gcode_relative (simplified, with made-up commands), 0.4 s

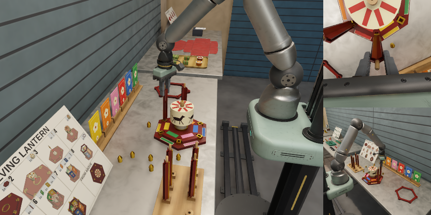R 513 -40 1004, 1 0 -100, 46 89 0, 26. Base. Camera 322 930 1514, 18 -84 -52, -98 -21 0

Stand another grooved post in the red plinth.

G91 G1 X0.1 Y-0.1 Z-6.9 A0.0 B0.0 C0.0 S0.0
